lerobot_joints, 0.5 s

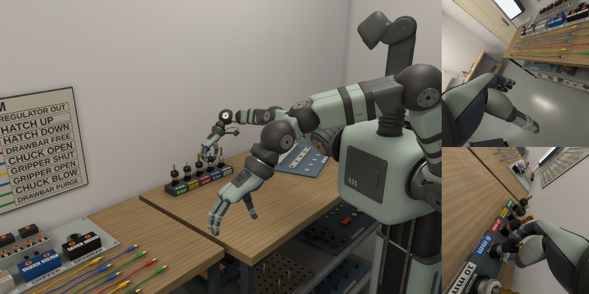R joints 151 84 -43 26 -49 -63 -46, 285 -741 951, 1 0 -100, 99 12 1, 28, tips 13 19 105, 20 59 105, 5 59 105, -9 36 48. L joints 153 1 31 91 32 -25 0, 570 72 1155, 0 0 -100, -100 0 0, 81, tips 13 10 103, 18 -89 104, 3 -89 105, -11 -90 102. Torso joints 743. Base. Camera 872 690 1579, -38 -86 -35, -91 42 -3
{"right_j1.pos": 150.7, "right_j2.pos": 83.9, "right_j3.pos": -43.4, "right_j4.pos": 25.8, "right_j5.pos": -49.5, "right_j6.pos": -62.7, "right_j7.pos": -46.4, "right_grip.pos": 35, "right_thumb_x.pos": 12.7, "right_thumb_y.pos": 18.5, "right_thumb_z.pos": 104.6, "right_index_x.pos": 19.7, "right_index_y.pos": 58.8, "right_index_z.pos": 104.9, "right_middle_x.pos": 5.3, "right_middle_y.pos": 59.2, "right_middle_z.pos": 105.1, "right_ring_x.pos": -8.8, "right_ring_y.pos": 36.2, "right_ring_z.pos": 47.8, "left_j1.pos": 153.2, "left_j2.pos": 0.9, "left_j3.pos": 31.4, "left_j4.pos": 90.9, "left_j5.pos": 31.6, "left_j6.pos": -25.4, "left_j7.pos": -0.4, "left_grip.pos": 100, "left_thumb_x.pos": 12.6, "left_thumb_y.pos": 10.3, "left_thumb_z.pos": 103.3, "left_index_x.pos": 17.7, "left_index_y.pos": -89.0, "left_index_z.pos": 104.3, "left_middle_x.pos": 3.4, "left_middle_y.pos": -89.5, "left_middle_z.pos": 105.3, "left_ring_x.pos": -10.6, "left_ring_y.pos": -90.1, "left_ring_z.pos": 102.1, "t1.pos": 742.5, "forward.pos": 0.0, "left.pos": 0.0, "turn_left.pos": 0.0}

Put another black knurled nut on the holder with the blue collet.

{"right_j1.pos": 135.5, "right_j2.pos": 73.8, "right_j3.pos": -67.4, "right_j4.pos": 32.9, "right_j5.pos": -69.3, "right_j6.pos": -25.4, "right_j7.pos": -15.5, "right_grip.pos": 16, "right_thumb_x.pos": 13.1, "right_thumb_y.pos": 26.2, "right_thumb_z.pos": 103.4, "right_index_x.pos": 19.2, "right_index_y.pos": 55.1, "right_index_z.pos": 104.3, "right_middle_x.pos": 5.2, "right_middle_y.pos": 55.5, "right_middle_z.pos": 104.1, "right_ring_x.pos": -8.8, "right_ring_y.pos": 36.3, "right_ring_z.pos": 47.3, "left_j1.pos": 153.0, "left_j2.pos": 0.8, "left_j3.pos": 31.4, "left_j4.pos": 90.7, "left_j5.pos": 31.6, "left_j6.pos": -25.5, "left_j7.pos": -0.4, "left_grip.pos": 100, "left_thumb_x.pos": 12.6, "left_thumb_y.pos": 10.3, "left_thumb_z.pos": 103.3, "left_index_x.pos": 17.8, "left_index_y.pos": -89.0, "left_index_z.pos": 104.3, "left_middle_x.pos": 3.4, "left_middle_y.pos": -89.5, "left_middle_z.pos": 105.3, "left_ring_x.pos": -10.6, "left_ring_y.pos": -90.1, "left_ring_z.pos": 102.1, "t1.pos": 742.4, "forward.pos": 0.0, "left.pos": 0.1, "turn_left.pos": 0.0}
